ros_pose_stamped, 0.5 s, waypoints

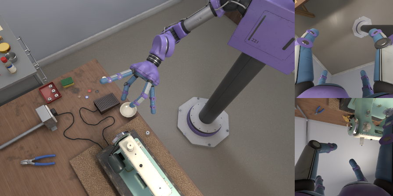R 717 -382 384, 91 -1 -42, 29 74 61, 64, tips 0 -43 178, 143 0 160, 0 41 178, -141 0 162. L 329 364 560, 0 0 -100, 0 -100 0, 195, tips 0 110 179, 110 0 179, 0 -110 179, -110 0 179. Camera 1045 -140 1174, -43 -21 -88, -55 83 7
right_pose: {position: {x: 0.7170, y: -0.3816, z: 0.3845}, orientation: {x: 0.307, y: 0.785, z: 0.191, w: 0.504}}
right_gripper: {position: 0.0638}
right_thumb: {thumb_x: 0.0000, thumb_y: -0.0429, thumb_z: 0.1780}
right_index: {index_x: 0.1431, index_y: 0.0000, index_z: 0.1603}
right_middle: {middle_x: 0.0000, middle_y: 0.0406, middle_z: 0.1777}
right_ring: {ring_x: -0.1414, ring_y: 0.0000, ring_z: 0.1617}
left_pose: {position: {x: 0.3286, y: 0.3636, z: 0.5597}, orientation: {x: -1.000, y: 0.000, z: 0.000, w: 0.001}}
left_gripper: {position: 0.1954}
left_thumb: {thumb_x: 0.0000, thumb_y: 0.1098, thumb_z: 0.1788}
left_index: {index_x: 0.1099, index_y: 0.0000, index_z: 0.1788}
left_middle: {middle_x: 0.0000, middle_y: -0.1099, middle_z: 0.1788}
left_ring: {ring_x: -0.1099, ring_y: 0.0000, ring_z: 0.1788}

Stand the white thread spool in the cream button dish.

right_pose: {position: {x: 0.7425, y: -0.3680, z: 0.3911}, orientation: {x: 0.263, y: 0.838, z: 0.134, w: 0.458}}
right_gripper: {position: 0.0640}
right_thumb: {thumb_x: 0.0000, thumb_y: -0.0414, thumb_z: 0.1792}
right_index: {index_x: 0.1449, index_y: 0.0000, index_z: 0.1580}
right_middle: {middle_x: 0.0000, middle_y: 0.0410, middle_z: 0.1788}
right_ring: {ring_x: -0.1461, ring_y: 0.0000, ring_z: 0.1579}
left_pose: {position: {x: 0.3285, y: 0.3634, z: 0.5597}, orientation: {x: -1.000, y: 0.000, z: 0.000, w: 0.000}}
